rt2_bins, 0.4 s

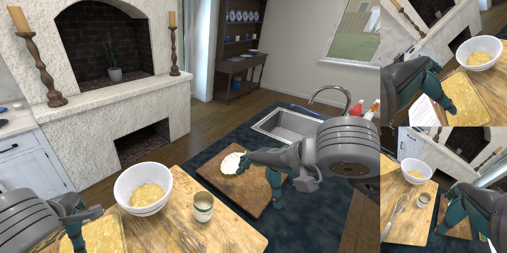R 393 -335 339, 0 0 -100, 100 0 0, 96, tips 15 -12 123, 21 106 124, 4 106 125, -13 107 122. L 538 71 291, 0 0 -100, -100 0 0, 96, tips 15 12 123, 21 -106 124, 4 -106 125, -13 -107 122. Base. Head -30 33. Camera 237 -45 699, 72 -43 -54, -51 -86 0

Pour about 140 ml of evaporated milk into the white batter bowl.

0 128 128 128 128 128 128 0 128 128 128 128 128 128 128 128 128 128 128 128 128 128 128 128 128 128 0 128 128 128 128 128 128 128 128 128 128 128 128 150 133 126 128 128
